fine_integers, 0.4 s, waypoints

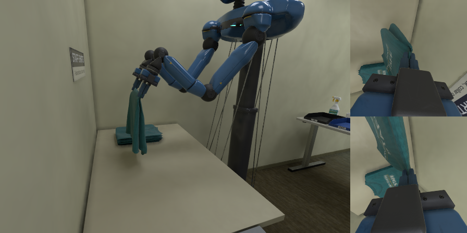R 653 -118 427, 47 0 -88, 88 0 47, 6. L 653 112 425, 47 0 -88, 88 0 47, 7. Base. Camera 806 1026 571, -34 -90 -27, -94 34 3
65324,-11802,42703,19499,19507,4869,576,65319,11195,42496,19543,19465,4863,665,0,0,0

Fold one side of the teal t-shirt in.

65532,-11786,42671,19476,19498,4882,407,65529,11225,42504,19516,19458,4882,419,6,7,0
